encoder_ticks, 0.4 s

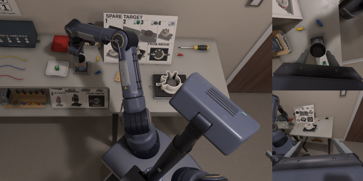R joints 40 0 -3 107 44 87 65, 356 -296 343, 36 81 -46, 88 -45 -11, 110. L joints 47 43 -60 66 -140 -69 -162, 168 732 120, 0 0 -100, -88 -47 0, 60. Torso joints 532. Base. Camera -274 3 1236, 40 28 -87, 69 -72 9
2507,2042,2011,3270,2544,3034,2783,110,2582,2541,1365,2802,453,1263,201,60,532,0,0,2048

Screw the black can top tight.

2507,2043,2011,3270,2544,3034,2783,110,2480,2433,1304,2889,383,1245,210,60,532,0,0,2048
